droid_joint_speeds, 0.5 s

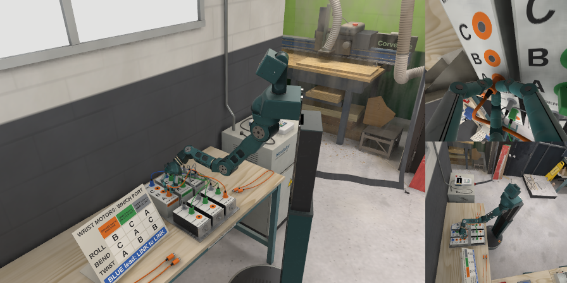R joints 24 30 66 58 -71 140, 591 -42 138, 9 54 -83, -92 -27 -27, 11, tips 0 -16 152, 7 4 148, -15 9 152. Torso joints 783. Base. Camera -25 1326 1252, 22 -85 -48, -97 -24 -2

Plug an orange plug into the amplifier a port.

[0.00, 0.00, 0.00, 0.00, 0.00, 0.00, 1.00, 0.000, 0.000, 0.000, 0.002, 0.002, 0.002, 0.000, -0.002, -0.002, 0.000, 0.000, 0.000, 0.000]
